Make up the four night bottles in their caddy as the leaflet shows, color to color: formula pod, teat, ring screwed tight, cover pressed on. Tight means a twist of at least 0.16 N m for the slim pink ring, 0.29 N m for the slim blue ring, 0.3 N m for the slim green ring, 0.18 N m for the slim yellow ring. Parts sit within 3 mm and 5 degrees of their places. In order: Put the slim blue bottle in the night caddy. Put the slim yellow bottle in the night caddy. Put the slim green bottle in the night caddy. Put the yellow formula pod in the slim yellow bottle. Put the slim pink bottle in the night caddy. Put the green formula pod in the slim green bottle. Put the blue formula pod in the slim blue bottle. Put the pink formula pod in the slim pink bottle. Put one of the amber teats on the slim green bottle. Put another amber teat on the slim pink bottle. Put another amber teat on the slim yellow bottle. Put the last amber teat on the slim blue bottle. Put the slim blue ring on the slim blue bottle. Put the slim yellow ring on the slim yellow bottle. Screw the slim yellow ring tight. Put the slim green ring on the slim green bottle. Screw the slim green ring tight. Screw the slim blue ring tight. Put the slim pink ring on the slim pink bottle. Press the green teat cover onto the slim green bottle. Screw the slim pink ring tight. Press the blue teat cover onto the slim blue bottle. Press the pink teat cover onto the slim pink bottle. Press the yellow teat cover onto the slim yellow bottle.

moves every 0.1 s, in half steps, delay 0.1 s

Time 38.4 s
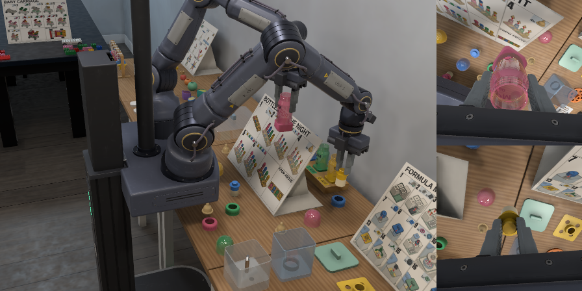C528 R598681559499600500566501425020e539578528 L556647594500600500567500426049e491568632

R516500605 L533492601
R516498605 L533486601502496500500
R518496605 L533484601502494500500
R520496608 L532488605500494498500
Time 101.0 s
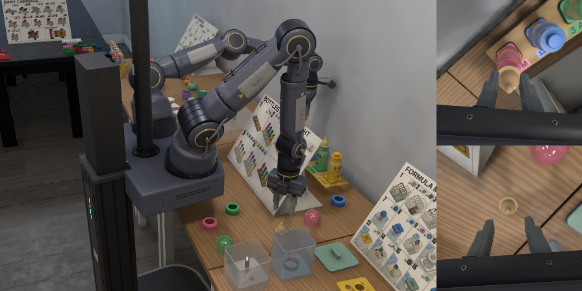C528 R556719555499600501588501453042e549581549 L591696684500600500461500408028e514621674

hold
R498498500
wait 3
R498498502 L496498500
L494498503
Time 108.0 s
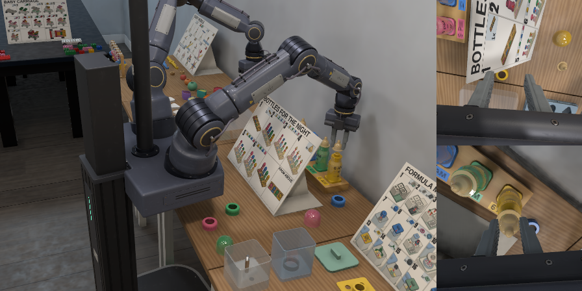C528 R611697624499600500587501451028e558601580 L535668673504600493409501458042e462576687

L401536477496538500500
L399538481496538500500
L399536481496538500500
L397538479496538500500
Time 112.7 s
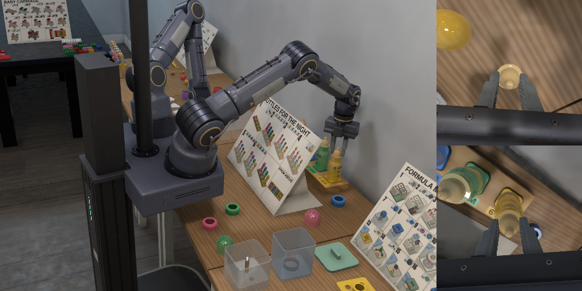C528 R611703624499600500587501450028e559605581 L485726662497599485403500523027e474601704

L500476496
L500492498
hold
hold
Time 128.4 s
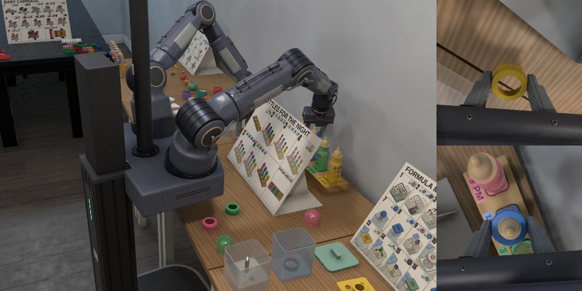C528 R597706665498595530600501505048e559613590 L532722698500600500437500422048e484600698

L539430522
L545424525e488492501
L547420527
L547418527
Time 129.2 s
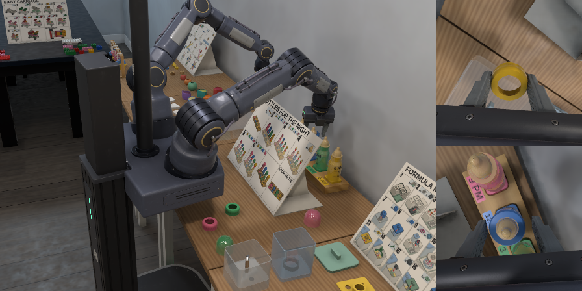C528 R597705664498596529600500505062e558612590 L549692708500600500437500422048e481595696

R496456498 L519466512
R494438497 L509484505
R491424495
R483414492
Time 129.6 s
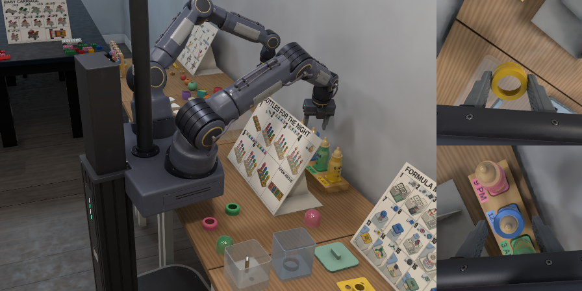C528 R597696665498596530600500505062e557607589 L553684712500600500437500422048e482595695

R473410489
R466408484
R463412478
R461416476
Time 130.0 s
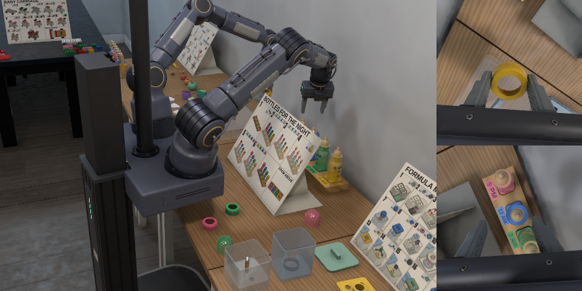C528 R592678663499595530600500505062e552595584 L553684712500600500437500422048e482595695

R461424476
R470442481
R479460488
R489480493
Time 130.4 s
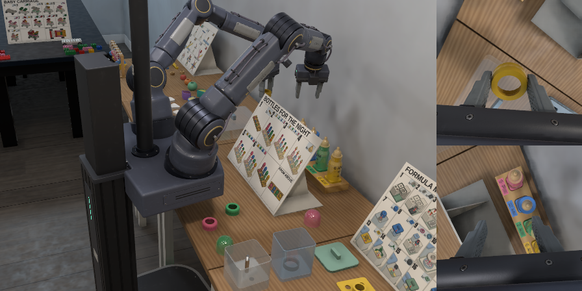C528 R585662658499595530600500505062e545584577 L553684711500600500437500422048e482595695

hold
hold
hold
B500500499
B500500490
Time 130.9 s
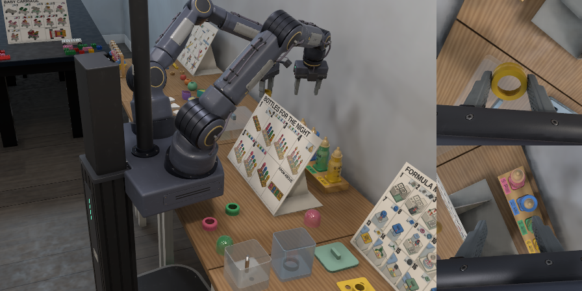C528 R583660658498596529600500505062e544582576 L553684712500600500437500422048e482595695

B500500474
B500500456
B501500443
B501501436
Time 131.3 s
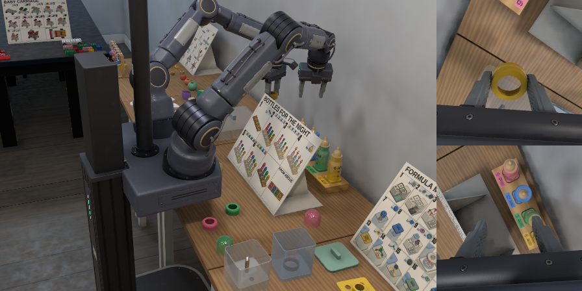C528 R588660649500596529600500498062e543582570 L562684704500600500432500426048e490595692

B501501437
B500500444
B500500456
B500500471
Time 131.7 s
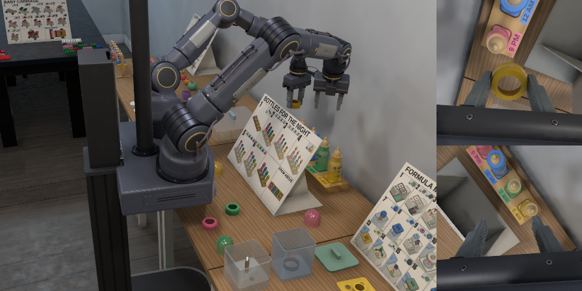C528 R597660623506596529598500480062e539582554 L581684683500600501420500440048e508595684

hold
hold
L498498500
hold
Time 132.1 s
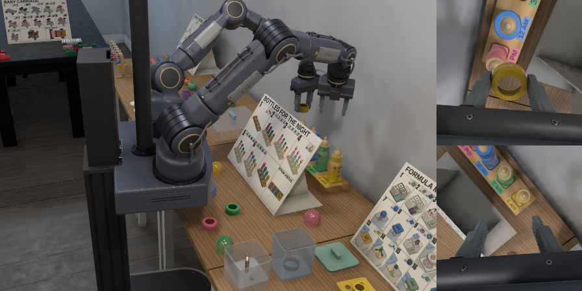C528 R599660616507596529597500475062e537582549 L586684676500600501417500444048e513595681

hold
R504498477 L503500492500486500500
R509496455 L506502483500468500500
R516496426 L511502471500450500500
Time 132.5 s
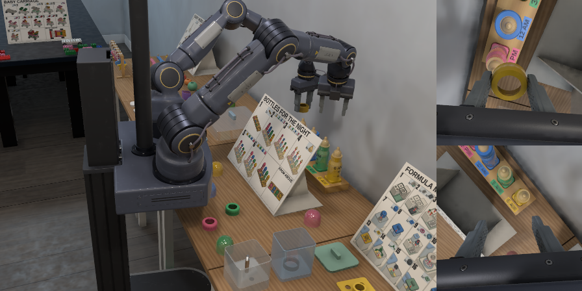C528 R599660615507596529597500475062e537582549 L586684676500600500419500441048e514595681

R518496407 L514502462500438500500
R519498395 L518502460500432500500
R520498393 L517502458500430500500
R520498393 L518502460500430500500
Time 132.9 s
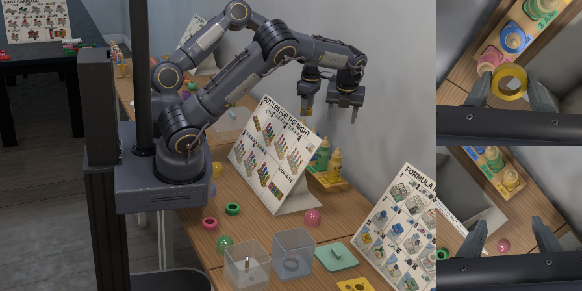C528 R603659597507595529597500475062e536580538 L589685669500600500451500413048e518595675

R519498395 L518502460500430500500
R517498400 L518500460500430500500
R516498412 L516498460500430500500
R512498430 L516500462500428498500
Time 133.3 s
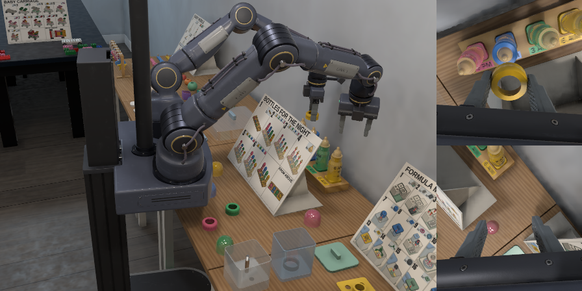C528 R608659575507595529597500475062e534580527 L594686661499600500500500400048e522595667

R507498455 L516502462500430498500
R502498478 L516504460500430500500
L515502458500428500500
L516502460500430500500
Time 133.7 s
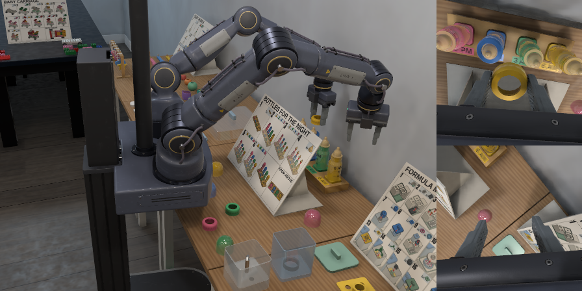C528 R610659564507595529597500475062e534581523 L597686652500600500551500414048e526597659

L516502460500430500500
L516502462500432498500
L516502462500430498500
L516502460500428500500e517522468
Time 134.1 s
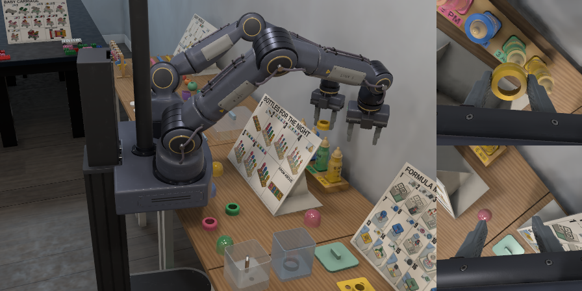C528 R610659564507596529597500475062e534581523 L601687643500600500586500449048e529599650

L516502462500428500500
L516504462500430498500
L518506462500428498500
L518508464500430500500
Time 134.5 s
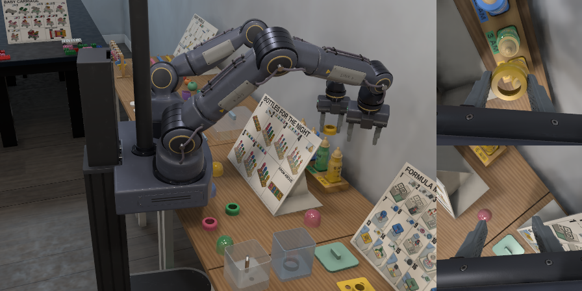C528 R610659564507596529597500475062e534581523 L605688635500600500600500500048e532602643

L518512464500430500500
L514516466500434498500
L510518467500440498500
L507520475500454500500
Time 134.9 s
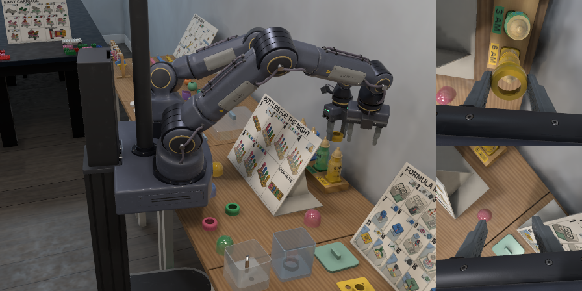C528 R610659564507596529597500475062e534581523 L609691627500600500588500548048e534608636

L506518485500472500500
L501512494500486500500
hold
hold
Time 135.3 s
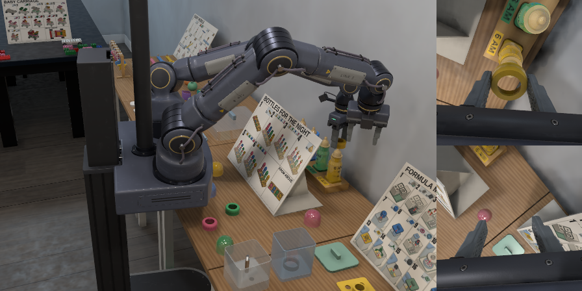C528 R610659564507596529597500475062e534581523 L611695623500600500574500568048e536613632

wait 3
R496496502 L496500502
hold
R496498502 L496498504
hold
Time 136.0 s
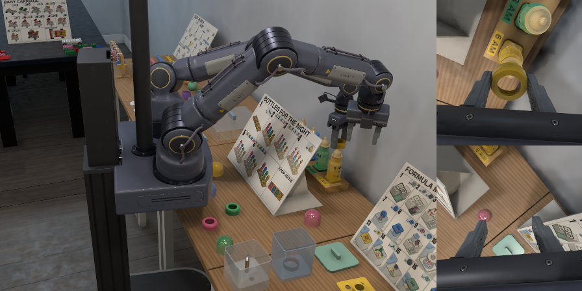C528 R610659564507596529597500475062e534581523 L611695623500600500574500568048e536613632

hold
L498516500
L500532502
L500544504
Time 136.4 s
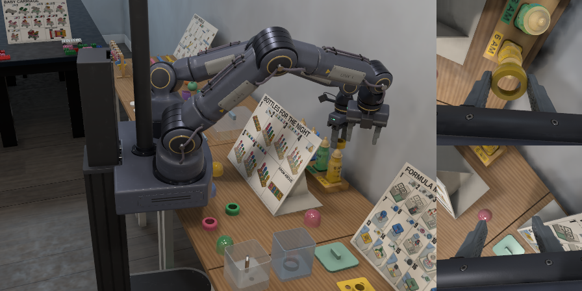C528 R610659564507596529597500475062e534581523 L611696624500600500574500568048e536614632

L500544504
L498542504
L498534502
L496518502
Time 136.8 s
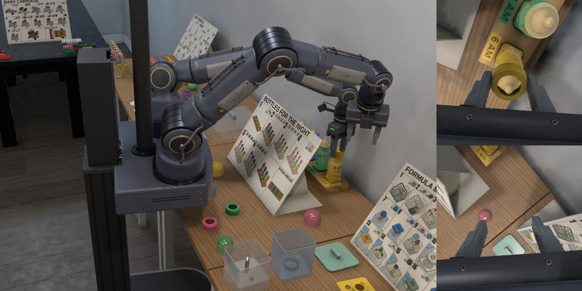C528 R610659564507596529597500475062e534581523 L612705624499600500574500568048e538620632

hold
L498514502
hold
L498504502500504498500
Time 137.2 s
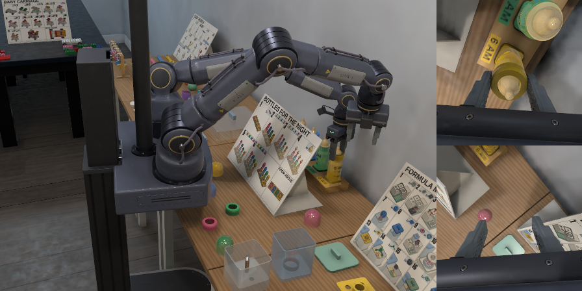C528 R610659564507596529597500475062e534581523 L612707624499600500574501568048e538621632

L498504500500530498500
L498504500500562498500
L498504500498590500500
L498504500498604500500
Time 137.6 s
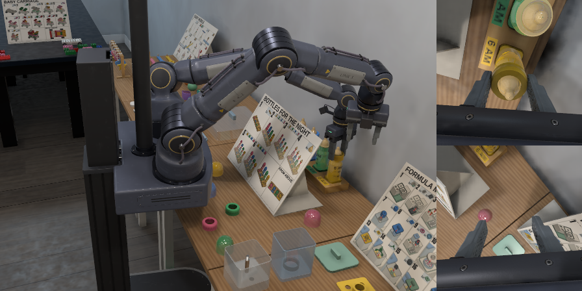C528 R610659564507596529597500475062e534581523 L612707624500600500587500550048e538621633

L498504500500610500500
L496504500500614500500
L496504500500612500500
L496504500498612500500
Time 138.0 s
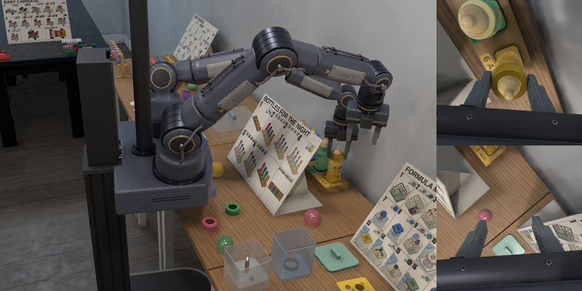C528 R610659564507596529597500475062e534581523 L612707624500600500597500474048e539621635

L496504500500610500500
L498504500500614500500
L498504500500614500500
L496504500500614500500
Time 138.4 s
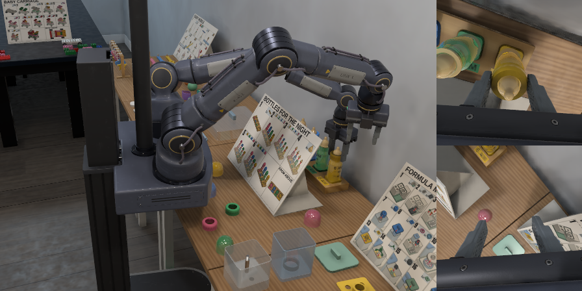C528 R610659564507596529597500475062e534581523 L612708624500600500548500412048e539622638

L496504500500614500500
L496504500500614500500
L496504500500614500500
L496504500500614500500
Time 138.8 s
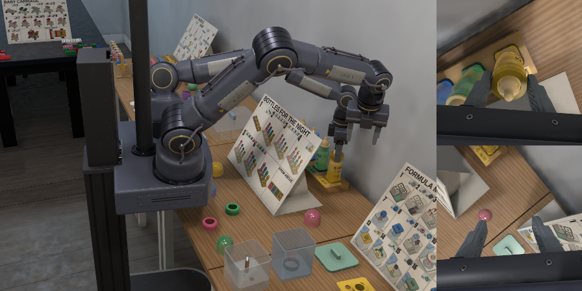C528 R610659564507596529597500475062e534581523 L612708624500600500469500405048e539623640

L496504500500614500500
L496504500500614500500
L496504500500614500500
L496506500500608498500
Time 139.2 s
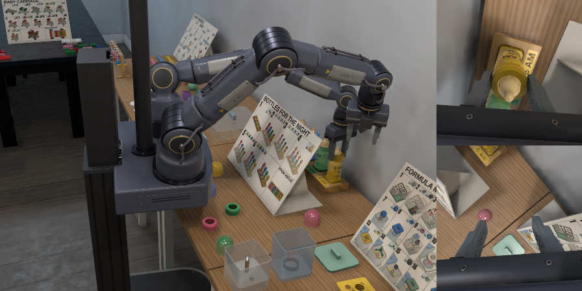C528 R610659564507596529597500475062e534581523 L612708624500600500409500459048e539624642

L496506500500600498500
L498506502500582500515
L498504500500550500512
hold
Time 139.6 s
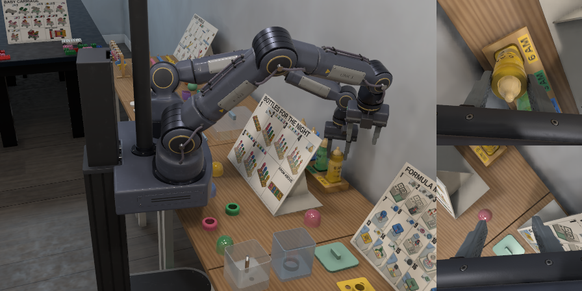C528 R610659564507596529597500475062e534581523 L612708624500600500404500527048e539625644

hold
hold
L498500502
L498496502500496498500
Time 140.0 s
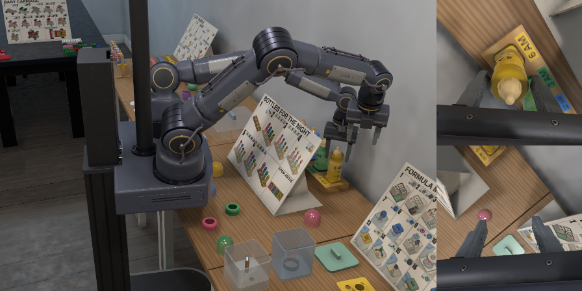C528 R610659564507596529597500475062e534581523 L612709624500600500406500535060e540625644

L496496500500468500500e500506502
L496496500500436500500
L496498500500410500500
L498496500500398500500
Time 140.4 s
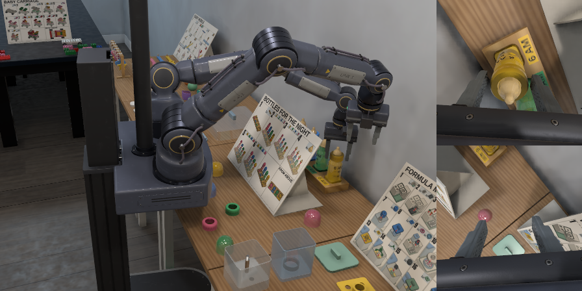C528 R610659564507596529597500475062e534581523 L612709624500600500401500512060e539625644

L498496500500392500500
L498496500500392500500
L498496502500388500500
L498496502500388500500
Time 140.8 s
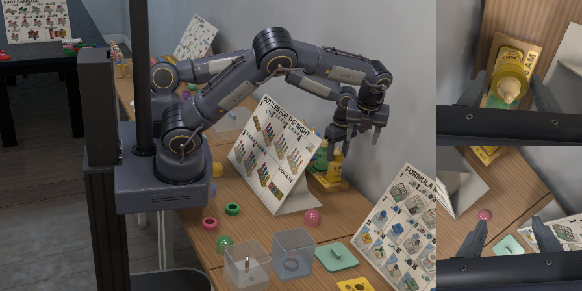C528 R610659564507596529597500475062e534581523 L612708624500600500420500440060e539624642

L496498500500388500500
L496498500500388500500
L498498502500388500500
L498498502500388500500
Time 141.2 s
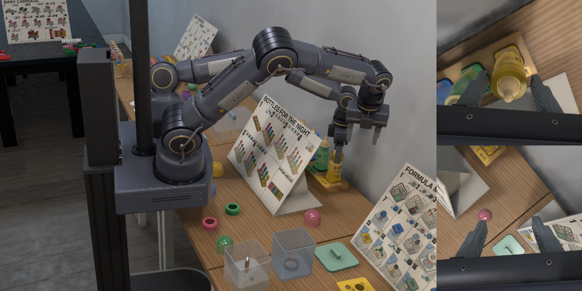C528 R610659564507596529597500475062e534581523 L612708624500600500490500401060e539623640

L496498500500390500500
L496496500500386500500
L496496502500386500500
L496496502500390500500
